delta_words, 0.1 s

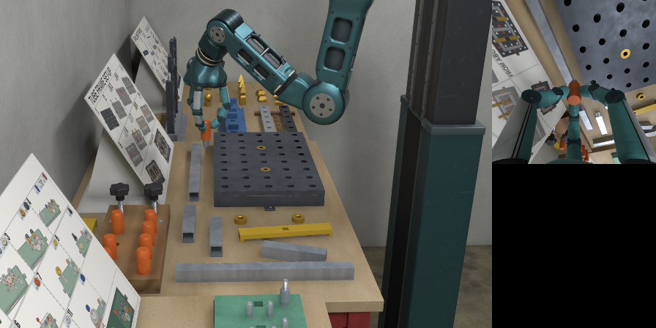R -89 481 1444, -1 100 -1, 66 -1 -75, 18, tips 0 -17 151, 15 9 151, -15 9 151. Base. Camera 599, 0 37 93, 100 -1 0

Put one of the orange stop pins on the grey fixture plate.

R right 9 away 58 tipaway 1 cw 10 close 15t500517491i478488486m522488486 B500500500
